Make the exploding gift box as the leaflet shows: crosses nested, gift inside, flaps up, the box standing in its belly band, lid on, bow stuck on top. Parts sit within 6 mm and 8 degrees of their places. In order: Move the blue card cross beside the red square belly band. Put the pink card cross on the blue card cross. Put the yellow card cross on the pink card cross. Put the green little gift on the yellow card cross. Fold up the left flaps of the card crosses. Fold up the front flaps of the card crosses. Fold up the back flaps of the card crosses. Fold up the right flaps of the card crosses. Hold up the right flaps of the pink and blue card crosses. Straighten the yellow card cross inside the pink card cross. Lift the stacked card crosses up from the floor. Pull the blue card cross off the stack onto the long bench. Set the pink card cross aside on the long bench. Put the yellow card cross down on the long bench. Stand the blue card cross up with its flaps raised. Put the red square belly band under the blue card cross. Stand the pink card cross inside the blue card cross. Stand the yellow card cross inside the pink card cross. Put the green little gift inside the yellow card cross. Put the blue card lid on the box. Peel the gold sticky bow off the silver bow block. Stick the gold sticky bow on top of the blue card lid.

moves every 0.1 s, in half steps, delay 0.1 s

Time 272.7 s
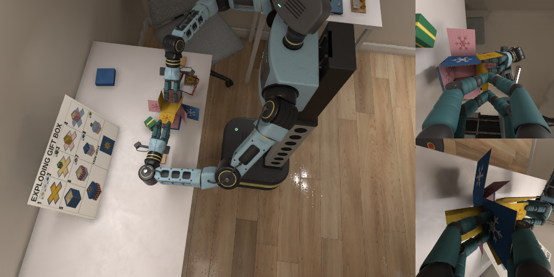C569 R467796412493576435493435424000t519503625i519512631m481511632r481502626e521750506 L461792377521506597501400506000t519506630i519501627m481502627r481506631e524771321

hold
hold
hold
hold
hold
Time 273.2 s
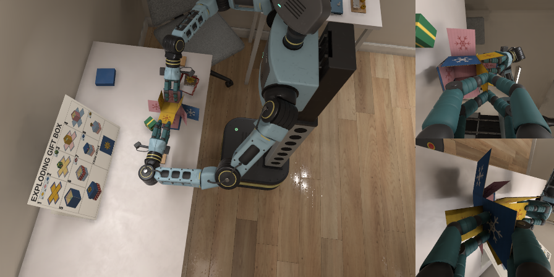C569 R467796412493576435493435425000t519503625i519512631m481511632r481502626e521750506 L461792377521506597501400506000t519506630i519501627m481501627r481506631e524771321

hold
hold
hold
hold
hold
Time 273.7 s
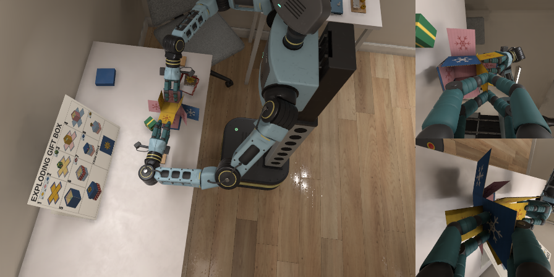C569 R467796412493576435493435425000t519503625i519512631m481511632r481501626e521750506 L461792377521506597501400506000t519506630i519501627m481501627r481506631e524771321

hold
hold
hold
hold
hold
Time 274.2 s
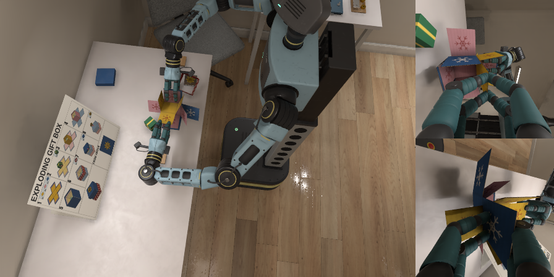C569 R467796412493576435493435425000t519503625i519512631m481511632r481501626e521750506 L461792377521506597501400506000t519506630i519501627m481501627r481506631e524771321

hold
hold
hold
hold
hold
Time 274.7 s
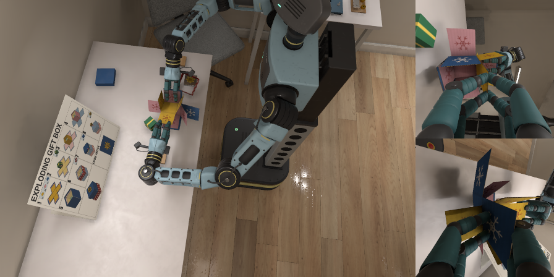C569 R467796412493576435493435425000t519503625i519512631m481511632r481501626e521750506 L461792377521506597501400506000t519506630i519501627m481501627r481506631e524771321

hold
Lt500474482m500530472r500462467
Lm500529474r500461466
hold
hold
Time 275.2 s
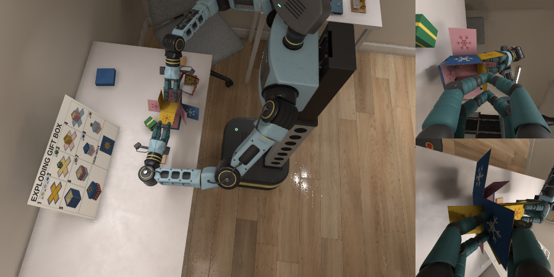C569 R467795412493575434493434426000t519503625i519512631m481511632r481502626e521750507 L461792377522506597501400506000t519505630i519501627m481501627r481505631e524771321

hold
hold
Lm500529475
Lt500475484i500526479m500525480r500464471
Lt500477485i500525481m500523482r500466473
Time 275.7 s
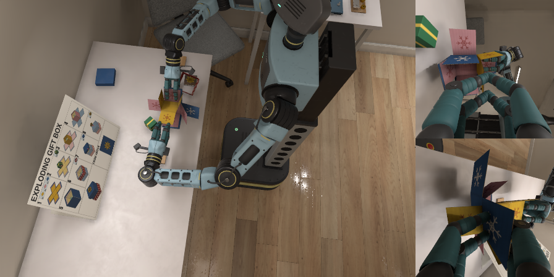C569 R468796413494575434493434425000t519502625i519512631m481511632r481502625e521750507 L460792376521506598501400506000t519506630i519502626m481502626r481505631e524771321

Lt500477486i500524482m500523483r500467474
Lt500478487i500523484m500522485r500468476
Lt500477486i500524482m500523483r500467474
Lt500477485m500524482r500466473
Lt500476484i500526480m500525481r500465472
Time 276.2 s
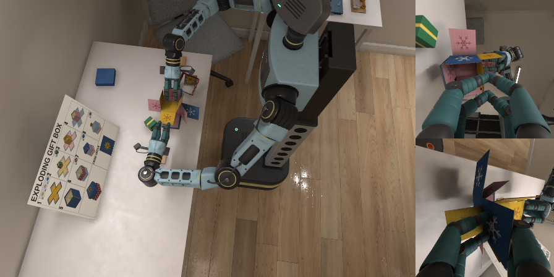C569 R467796413494575434493434425000t519502625i519512631m481511632r481502625e521750507 L460792376521506598501400505000t519506630i519502626m481501626r481505631e524771321

Rt500512493i500465476r500522484 Lt500475484i500526479m500525480r500464471
Lt500475483i500527478m500526479r500464470
Lt500474483i500528477m500527478r500463469
Lt500473482i500528476m500528477r500462467
Lt500473481i500529475m500528476r500461466
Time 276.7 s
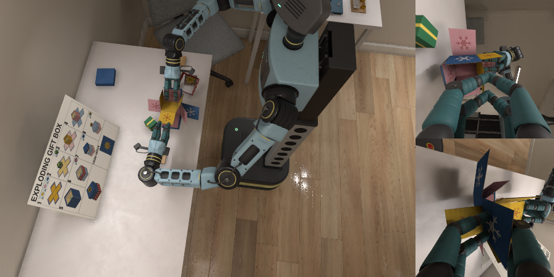C569 R467796413494575434493434425000t519502625i519512631m481511632r481502625e521750507 L460792376521506598501400505000t519506630i519502626m481502626r481505631e524771321

Lm500529476
hold
hold
hold
hold
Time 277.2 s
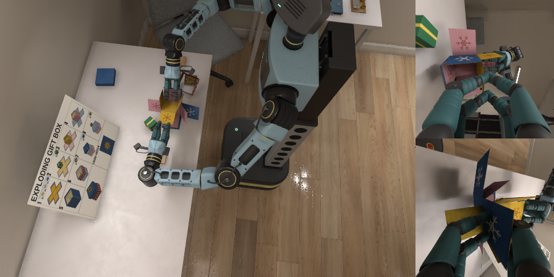C569 R467796413494575434493434425000t519502625i519512631m481511632r481502625e521750507 L460792376521506598501400505000t519506630i519502626m481502626r481505631e524771321

hold
hold
hold
hold
hold
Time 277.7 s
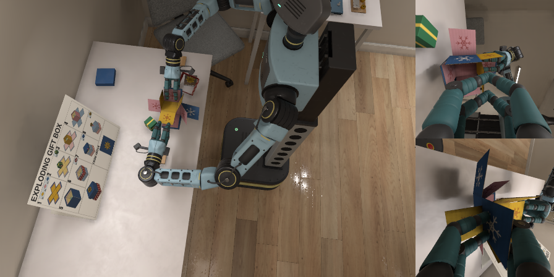C569 R467796413494575434493434425000t519502625i519512631m481511632r481502625e521751507 L460792376521506598501400505000t519506630i519502626m481502626r481505631e524771321

hold
hold
hold
hold
hold
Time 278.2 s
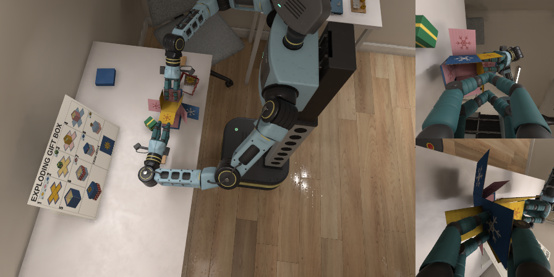C569 R467796413494575434493434425000t519502625i519512631m481511632r481502625e521751507 L460792376521506598501400505000t519506630i519502626m481502626r481505631e524771321

hold
hold
Rt500513492m500463473
hold
hold
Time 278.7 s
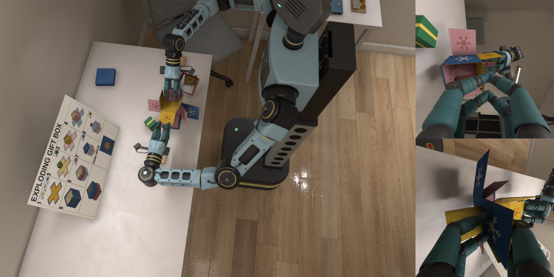C569 R468796413494575434493434425000t519502625i519512631m481511632r481502625e521751507 L460792376521506598501400505000t519506630i519502626m481502626r481505631e524771321

hold
hold
hold
hold
hold
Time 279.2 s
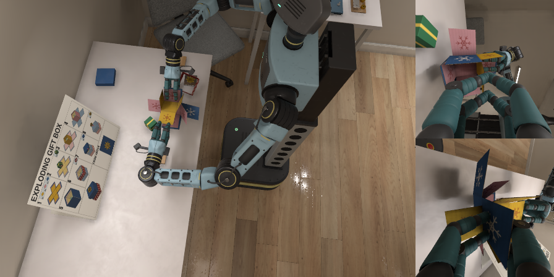C569 R467796413494575434493434425000t519502625i519512631m481511632r481502625e521750507 L460792376521506598501400505000t519506630i519502626m481502626r481505631e524771321

hold
hold
hold
hold
hold
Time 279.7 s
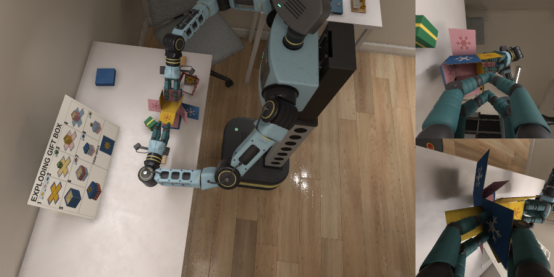C569 R467796413494575434493434425000t519502625i519512631m481511632r481502625e521751507 L460792376521506598501400505000t519506630i519502626m481502626r481505631e524771321

hold
hold
hold
hold
hold
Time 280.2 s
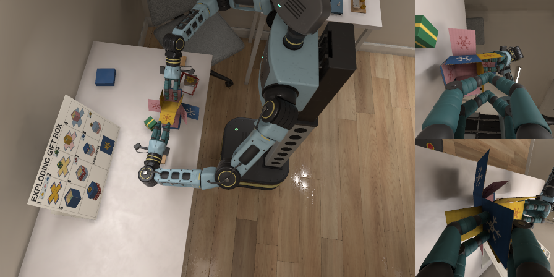C569 R467796413494575434493434425000t519502625i519512631m481511632r481502625e521751507 L460792376521506598501400505000t519506630i519502626m481502626r481505631e524771321

hold
hold
hold
hold
Rt500513491r500521485
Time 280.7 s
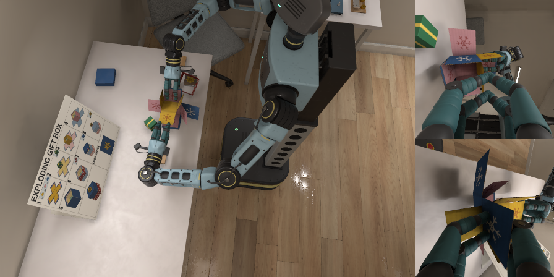C569 R467796413494575434493434425000t519502625i519512631m481511632r481502625e521750507 L460792376521506598501400505000t519506630i519502626m481502626r481505631e524771321

hold
hold
hold
Li500529475
hold
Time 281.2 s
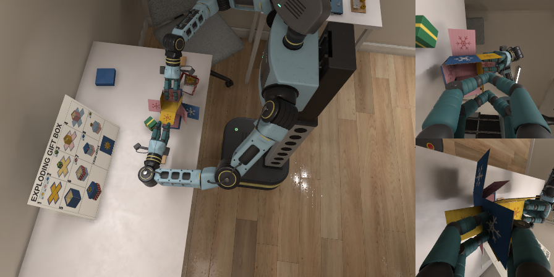C569 R467796413494575434493434425000t519502625i519512631m481511632r481501626e521750507 L460792376521506598501400505000t519506630i519502626m481502626r481505631e524771321

hold
hold
hold
hold
Ri500467477m500464474
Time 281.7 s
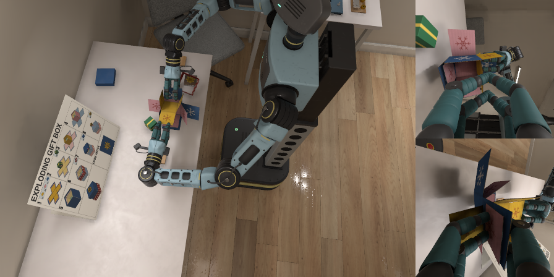C569 R468796413494575434493434425000t519502625i519511631m481510631r481501626e521751507 L460792376521506598501400505000t519506630i519502626m481502626r481505631e524771321

Ri500465476r500524483
Rt500519489i500461474r500529480
Ri500472481m500470479
hold
hold
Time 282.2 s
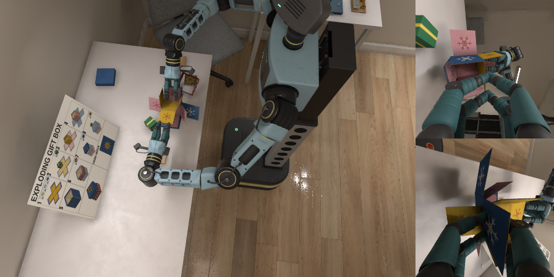C569 R467796413494575434493434425000t519501625i519508630m481507630r481500627e521751507 L460792376521506598501400505000t519506630i519502626m481502626r481505631e524771321

hold
Li500529476m500528477
Li500529475m500528476
hold
hold
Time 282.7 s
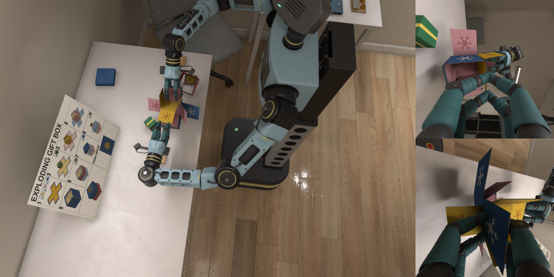C569 R467796413494575434493434425000t519501625i519509630m481507630r481500626e521750507 L460792376521506598501400505000t519506630i519502626m481502626r481505631e524771321

hold
hold
Rt500516489r500525480
hold
hold
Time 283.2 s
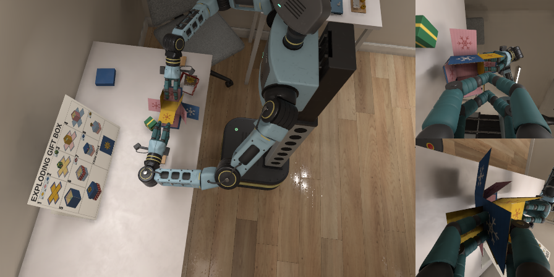C569 R467796413494575434493434425000t519501625i519509630m481507630r481500626e521751507 L460792376521506598501400505000t519506630i519502626m481502626r481505631e524771321

L503500499t500475483i500527478m500526479r500463469
L502502497t500488492i500512491m500511491r500479484
L501504496t500512500i500483503m500483503r500509498
L502504494t500523501i500466505m500467505r500527500
L502504494t500524502i500466506m500467506r500527501
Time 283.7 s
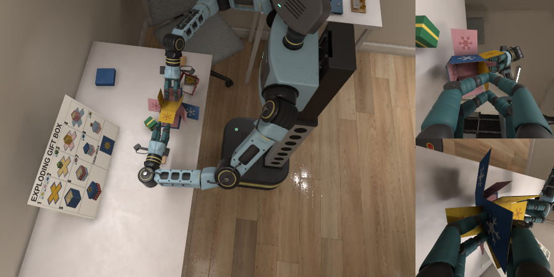C569 R468796413494575434493434425000t519501625i519509630m481508631r481501626e521751507 L460793375521506598501400505000t519512630i519497626m481496626r481508630e524771321

L502504494i500477503
Lt500507500
Lm500496500
hold
hold
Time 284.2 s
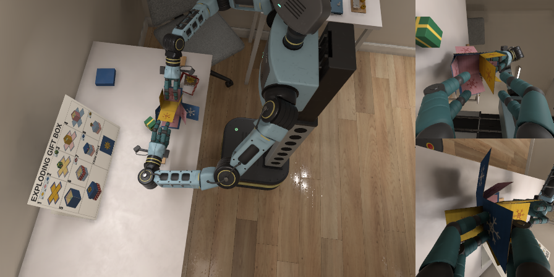C569 R467796413494575434493434426000t519502625i519510630m481508631r481501626e521751507 L460794374521506598501400505049t519533631i519468631m481467631r481533631e523771321

hold
hold
L505498508
L506500516497500501500
L507500529
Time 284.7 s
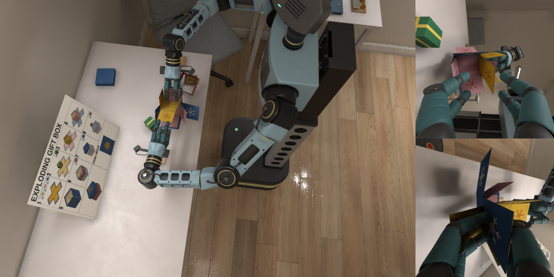C569 R467796413494575434493434425000t519502624i519510631m481508631r481501625e521751507 L460794375521506598501400506049t519533631i519468631m481467631r481533631e523771321

L509500537494500501500
L510500543
L511502545494500501500
Ri500469480m500468478r500522483 L511502545494500501500
L510502543494500501500
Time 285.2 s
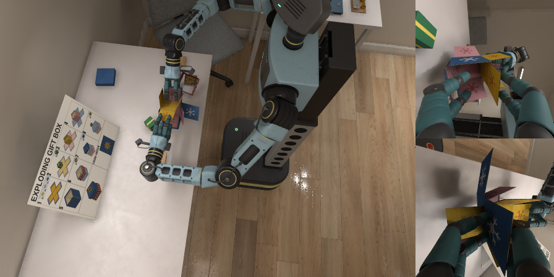C569 R468796413494575434493434425000t519503624i519510630m481509631r481503625e521751507 L462794382521509597502400509049t519533631i519468631m481467631r481533631e525772321

Ri500467478m500466476 L510500543494498501500
Ri500465476m500464475 L511500541496498499500
L510500543496500499500
Ri500467478m500466476 L510500543494500501500
L510500540494500501500
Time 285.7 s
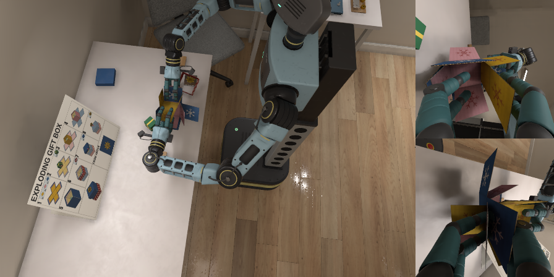C569 R468796413494575434493434425000t519500626i519514632m481512632r481499627e521751507 L463795391521512597501401512049t519533631i519468631m481467631r481533631e526773322

Rr500528479 L509500534
Rt500517488i500471481m500471480 L507500526497500501500
L505500518497500501500
hold
Rt499516489i500467479m500467479 L503498507
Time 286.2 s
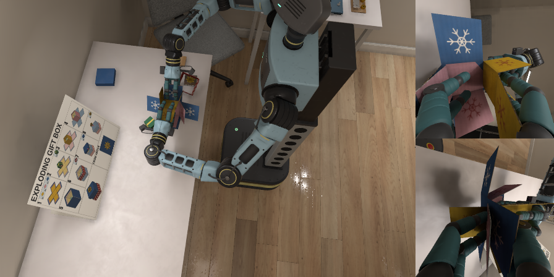C569 R468796413494575434493434425000t519502624i519510630m481508630r481501626e521751507 L464795397521515597502401515049t519533631i519468631m481467631r481533631e526774323

hold
Rm500467477
hold
hold
hold
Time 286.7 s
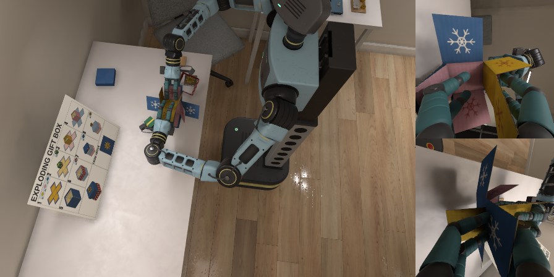C569 R468796413494575434493434426000t518503624i519510630m481509631r481502625e521751507 L464795397521515597502401515049t519533631i519468631m481467631r481533631e526774323

hold
hold
hold
hold
hold
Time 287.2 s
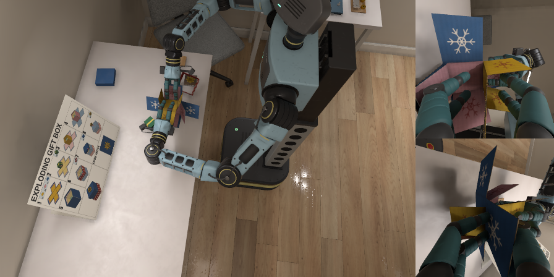C569 R468796413494575434493434426000t518503624i519510631m481509631r481502625e521751507 L464795397521515597502401515049t519533631i519468631m481467631r481533631e526774323

hold
hold
hold
hold
hold
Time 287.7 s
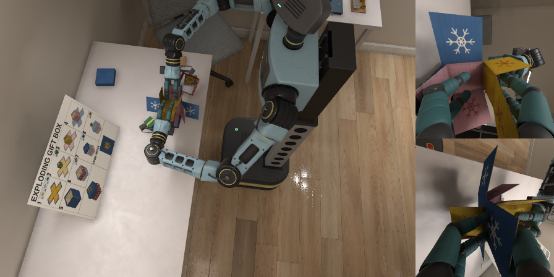C569 R468796413494575434493434425000t518503624i519511631m481509631r481502625e521750507 L464795397521515597502401515049t519533631i519468631m481467631r481533631e526774323

hold
hold
hold
L503496499t500495500i500505500m500505500r500495500
L504494501
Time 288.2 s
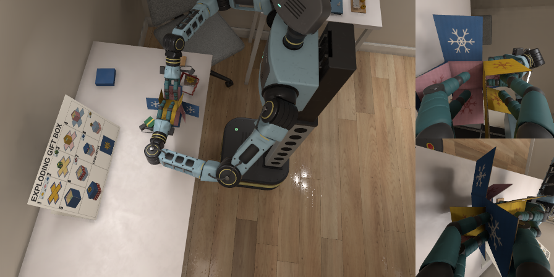C569 R468796413494575434493434425000t518503624i519511631m481509631r481502625e521750507 L464795397521515597502401515049t519533631i519468631m481467631r481533631e526774323

L504492501t500495500i500505500m500505500r500495500
L504492501t500495500i500505500m500505500r500499500
L502492501t500495500i500505500m500505500r500501500
L502492501t500495500i500505500m500505500
Lt500495500i500505500m500505500
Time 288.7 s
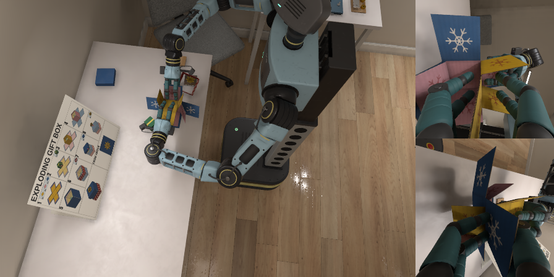C569 R468796413494575434493434425000t518503624i519511631m481509631r481502625e521751507 L464794397521515597502401515033t519524631i519475631m481475631r481529631e526774322

Lt500495500i500505500m500505500
Lt500495500i500505500m500505500
Rt501513492 Lt500495500i500505500m500505500
Lt500495500i500505500m500505500
Lt500500499i500505500m500505500
